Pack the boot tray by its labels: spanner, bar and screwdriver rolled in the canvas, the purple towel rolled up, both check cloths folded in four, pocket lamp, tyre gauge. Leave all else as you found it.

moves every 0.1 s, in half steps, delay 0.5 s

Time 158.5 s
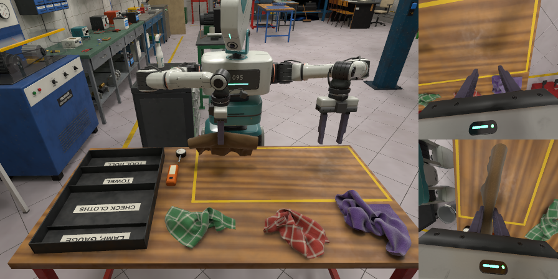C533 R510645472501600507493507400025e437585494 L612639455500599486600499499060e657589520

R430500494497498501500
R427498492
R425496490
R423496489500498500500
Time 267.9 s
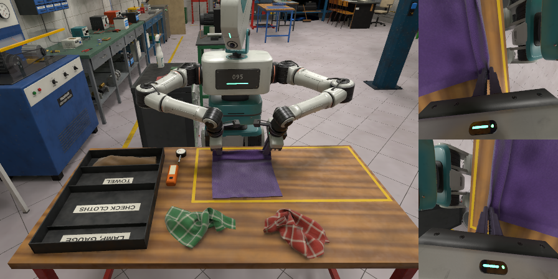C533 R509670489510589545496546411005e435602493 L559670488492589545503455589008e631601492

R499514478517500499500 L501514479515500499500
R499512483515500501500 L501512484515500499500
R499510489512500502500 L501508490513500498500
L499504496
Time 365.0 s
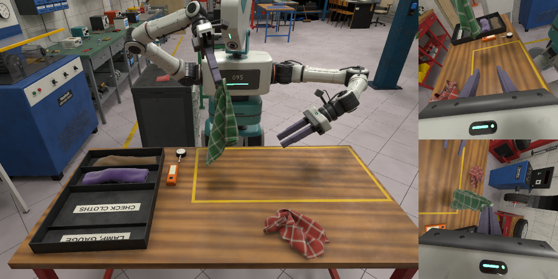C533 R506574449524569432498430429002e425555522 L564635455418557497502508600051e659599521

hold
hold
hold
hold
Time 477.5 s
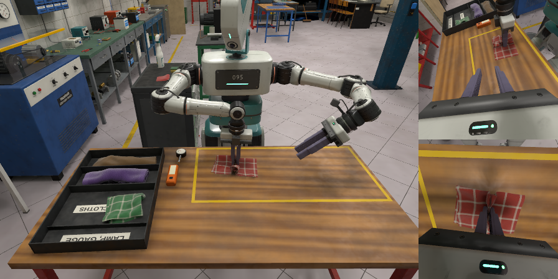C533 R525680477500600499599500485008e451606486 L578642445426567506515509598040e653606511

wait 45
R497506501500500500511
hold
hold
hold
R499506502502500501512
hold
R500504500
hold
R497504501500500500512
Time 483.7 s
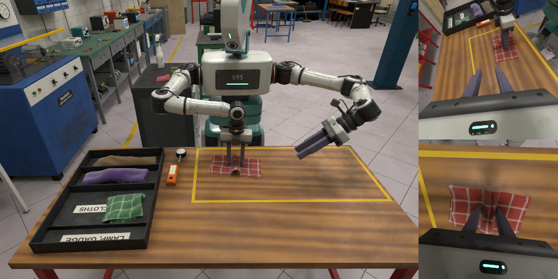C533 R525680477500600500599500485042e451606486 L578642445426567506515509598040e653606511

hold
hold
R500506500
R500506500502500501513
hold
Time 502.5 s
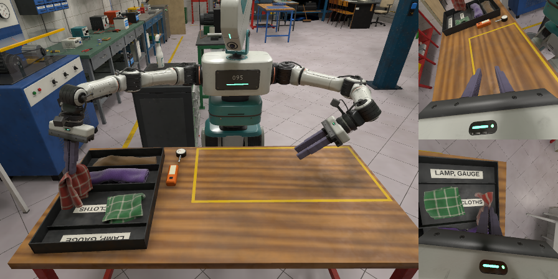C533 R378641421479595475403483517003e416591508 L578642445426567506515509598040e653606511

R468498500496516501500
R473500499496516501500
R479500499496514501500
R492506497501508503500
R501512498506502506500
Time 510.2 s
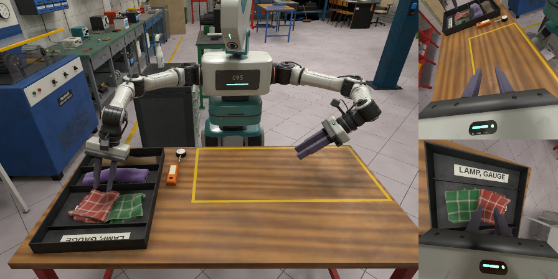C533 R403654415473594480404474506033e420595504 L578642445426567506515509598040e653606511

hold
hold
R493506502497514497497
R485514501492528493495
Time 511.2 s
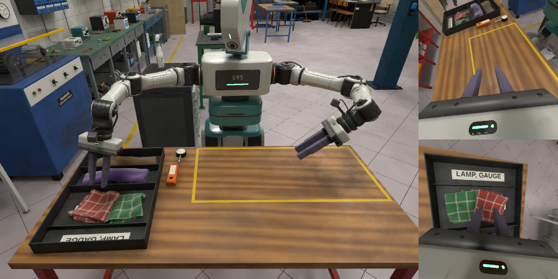C533 R400652416478595477403482518030e416595507 L578642445426567506515509598040e653606511

R473532504489532494495
R478534503492530493500
R478534501493522496500
R484534499498512499500
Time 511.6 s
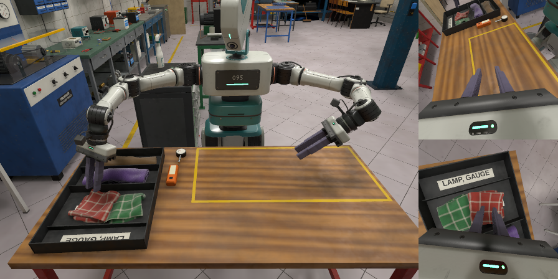C533 R393658417478594474411491544020e413598511 L578642445426567506515509598040e653606511

R487534496500508500500
R492534491500508500500
R492528491499508502500
R494522494499508502500
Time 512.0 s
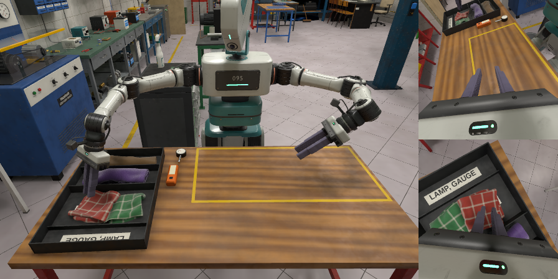C533 R388664418476593473422498563018e411601512 L578642445426567506515509598040e653606511

R497512497
R498504499500502500500
hold
hold
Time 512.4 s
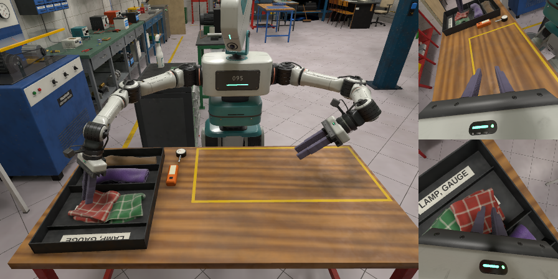C533 R384672418475593474429501570018e413604510 L578642445426567506515509598040e653606511

hold
hold
R500500500
R500502500
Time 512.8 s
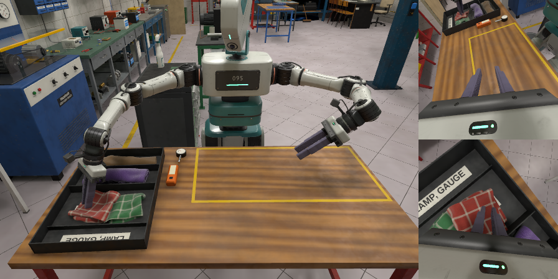C533 R383676417473593475432500574018e415606508 L578642445426567506515509598040e653606511

hold
R498502499
R499502497
R497502497500498500500
R492502497500494500500
R488502498499492502500
R486502497497492501500
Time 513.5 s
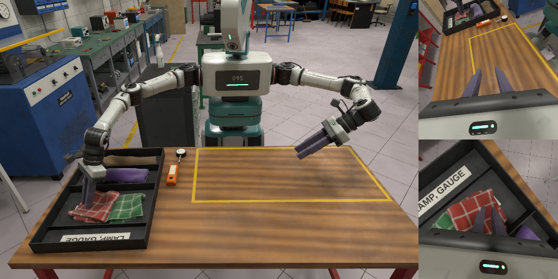C533 R383676417473593475433500574018e415606508 L578642445426567506515509598040e653606511

R484502499498492499500
R482504498500490500500
R482504496499490502500
R482502496497492501500
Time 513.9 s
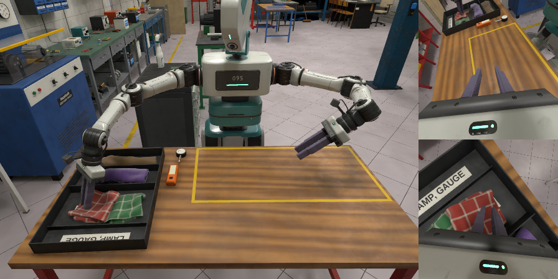C533 R382677416474593474430500572018e416606507 L578642445426567506515509598040e653606511

R480502497497492501500
R482500498499490502500
R485500499499492502500
R486500497499492502500
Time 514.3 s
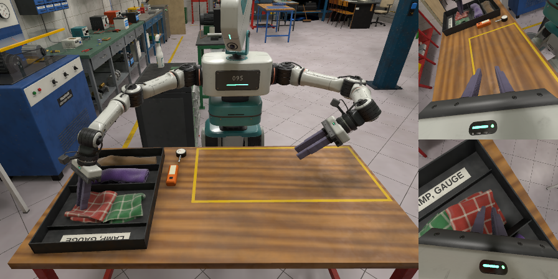C533 R378677416475592471426501567018e415607507 L578642445426567506515509598040e653606511

R488500498498492499500
R494500498498494499500
hold
R498500499
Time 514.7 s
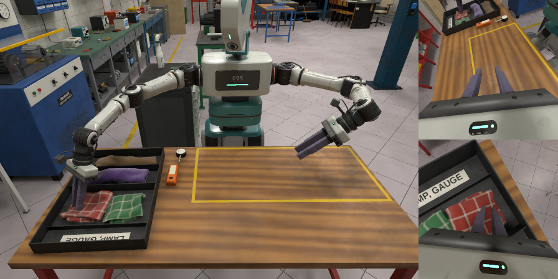C533 R374677415476592469421501562018e416608507 L578642445426567506515509598040e653606511

hold
hold
R504492501500506500504
R508482503503512499500
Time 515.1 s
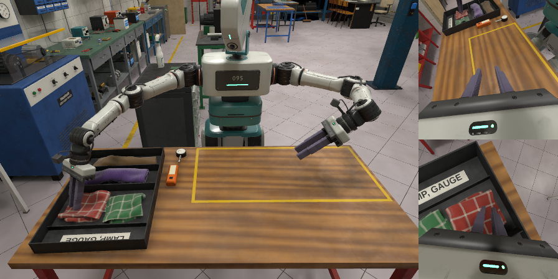C533 R372677415478592467418501558018e416608507 L578642445426567506515509598040e653606511

R509472505503516499500
R513470504503518499500
R512472508504520499500
R515474507503522499500
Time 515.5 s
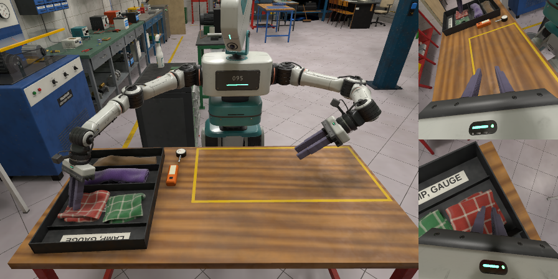C533 R372677415477592467419501558018e416608507 L578642445426567506515509598040e653606511

R516480510503524497500
R518486510502526494500
R523490512502530494500
R527490513502532494504
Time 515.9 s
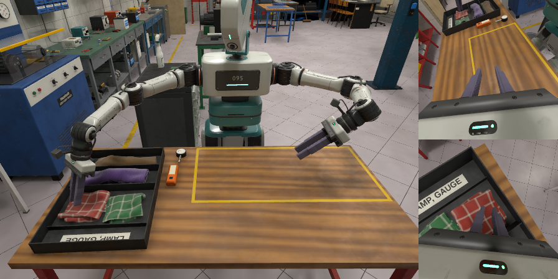C533 R374672416475592471425501567022e416605507 L578642445426567506515509598040e653606511

R530488512503534492500
R531490515503536492500
R531492515503536492500
R529492514500534494500
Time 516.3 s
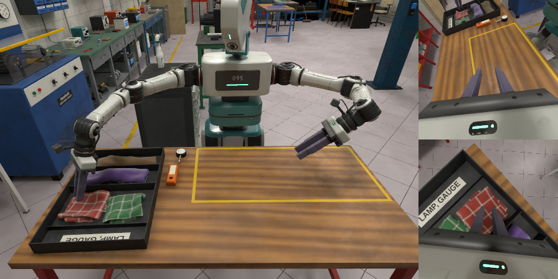C533 R378667418472593478441501581022e417602506 L578642445426567506515509598040e653606511

R527494513500534494500
R523496514503532492500
R520496509503528492500
R515498507501522496500
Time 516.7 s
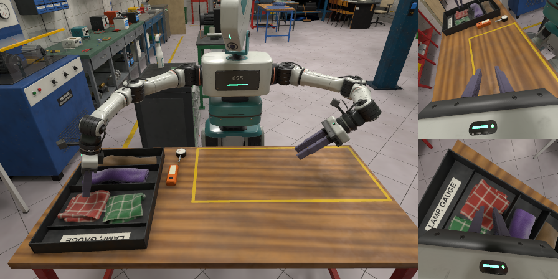C533 R384664421472595487465503594026e419600504 L578642445426567506515509598040e653606511

R507498504501514498500
hold
hold
hold
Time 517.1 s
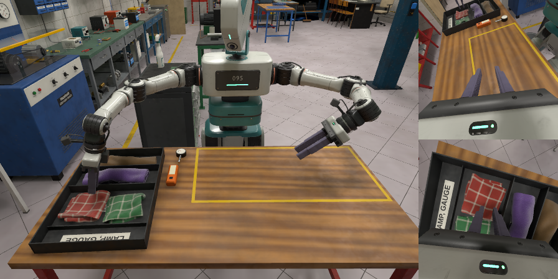C533 R390663424475597494489503599026e421599502 L578642445426567506515509598040e653606511

R502508501
R503518499
R503526499
R503530499
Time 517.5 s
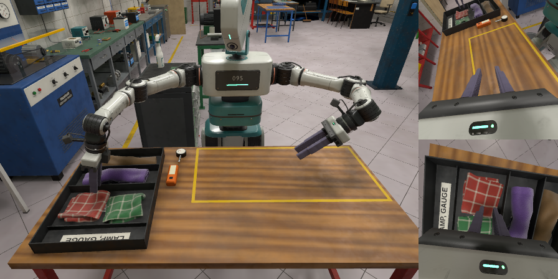C533 R391663425476597497498503600026e423599501 L578642445426567506515509598040e653606511

R504532499
R507534498
R507532498
R505530497
R505520497
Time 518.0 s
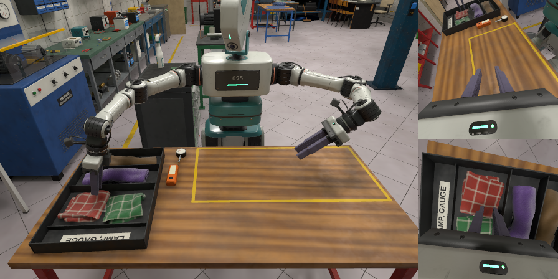C533 R392666424476597497498503600026e423601501 L578642445426567506515509598040e653606511

R504514499500500500497
R500506500500498500496
R500502500500498500509
hold
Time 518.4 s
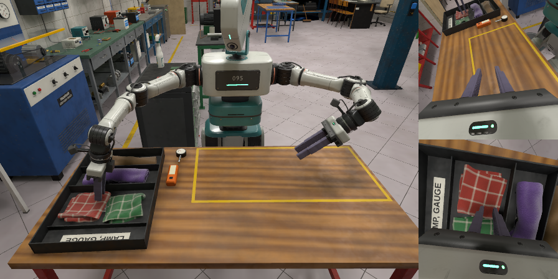C533 R393673424476597497498503600026e423604500 L578642445426567506515509598040e653606511

hold
hold
hold
hold
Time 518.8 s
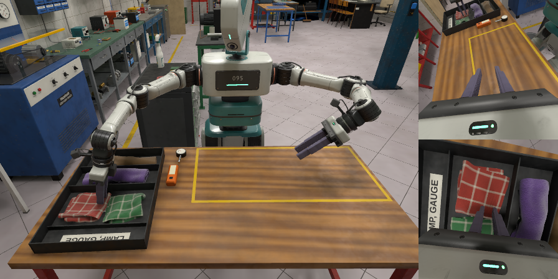C533 R394677424476597497498503600023e423606500 L578642445426567506515509598040e653606511

R501488498
R503478499500502500500
R507468498
R506464500
R507464498
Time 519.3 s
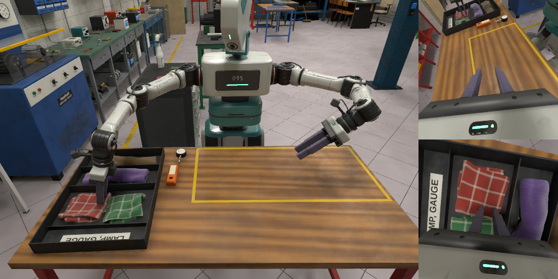C533 R394677424476597497497503600025e423606500 L578642445426567506515509598040e653606511

R511470497501502498500
R523478495
R535484495499500496503
R550486496498500493500
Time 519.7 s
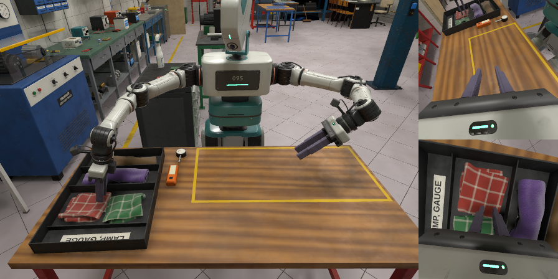C533 R394673424476597497498503600025e423604500 L578642445426567506515509598040e653606511

R561486495499500491500
R570486494497500489500
R575486491497500489493
R571490494497500489500
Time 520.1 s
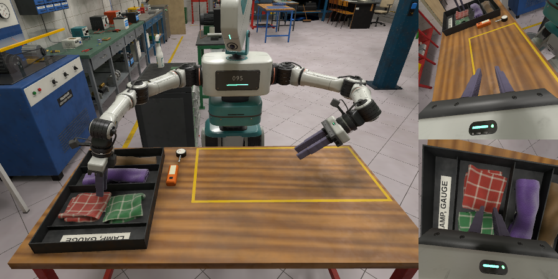C533 R397666423477597497499503600025e424601500 L578642445426567506515509598040e653606511

R565494494497498489492
R550496496499498489500
R539498496499500489500
R522500499
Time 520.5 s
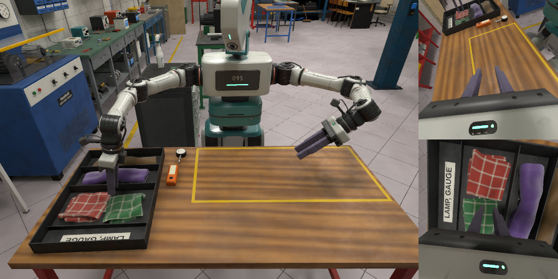C533 R408663422482598496499504600028e424599500 L578642445426567506515509598040e653606511

hold
hold
hold
R501506498503500499516
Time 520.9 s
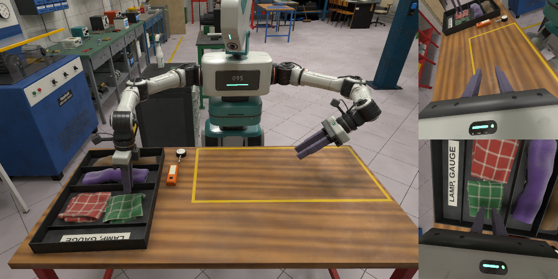C533 R424661420491599494499506600020e424598500 L578642445426567506515509598040e653606511

R503510497504500499531
R506514496507500498500
R504518495507498498540
R504520495506498500532
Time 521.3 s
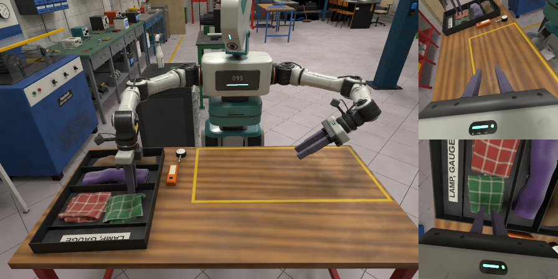C533 R427661420493600493499507600020e424599500 L578642445426567506515509598040e653606511

R504520495504500499500
R501522496
R501524498
R501528498
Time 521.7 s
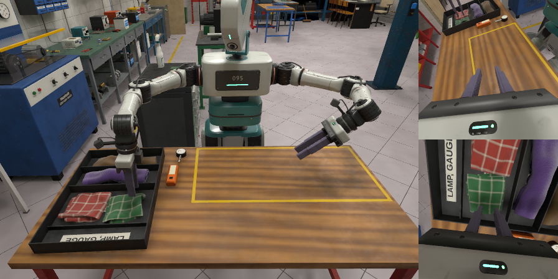C533 R427663420494600497499503600034e427600497 L578642445426567506515509598040e653606511

R501530496
R501530496
R501528498
R500522500
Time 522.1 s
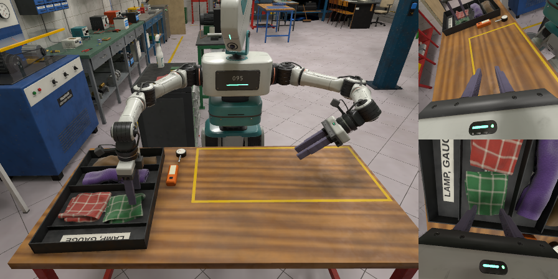C533 R428668419495600500499500600066e432602494 L578642445426567506515509598040e653606511

R501514498
hold
hold
R500500500
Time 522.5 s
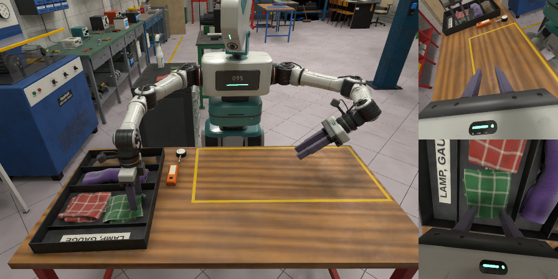C533 R428675418495600500499500600066e433605494 L578642445426567506515509598040e653606511

hold
hold
R500502500
hold
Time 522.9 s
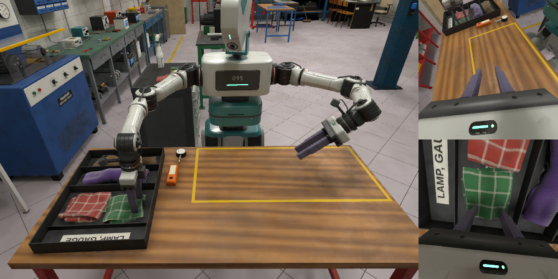C533 R429677418495600500499500600066e434606493 L578642445426567506515509598040e653606511

R499504502
hold
R500504500
R501504498500500500507
hold
R500502500
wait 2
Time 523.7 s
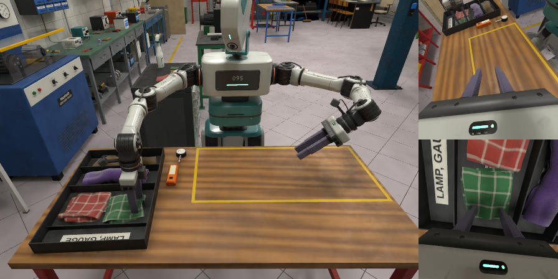C533 R429678418495600500499500600066e433607494 L578642445426567506515509598040e653606511

hold
R500502500500500500507
R500504500
R500504500500500500508
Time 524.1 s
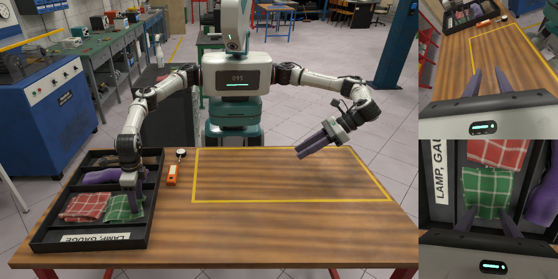C533 R429678418495600500499500600066e434607494 L578642445426567506515509598040e653606511

R500502500
hold
hold
R500486500
